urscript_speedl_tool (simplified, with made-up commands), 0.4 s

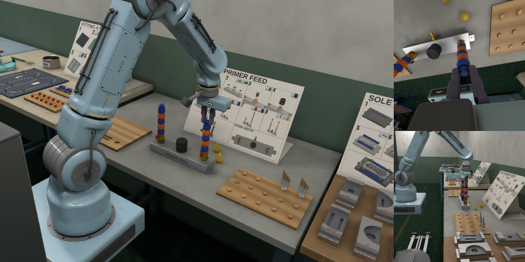R 61 471 965, 0 100 0, 84 0 -55, 17. Base. Camera 662, 3 47 88, 100 -7 0

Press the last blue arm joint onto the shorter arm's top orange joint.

speedl(in_tool([0.000, -0.001, -0.002, 0.00, 0.00, 0.00]), a=5)
rq_move(145)
set_base([0.000, 0.000, 0.000])
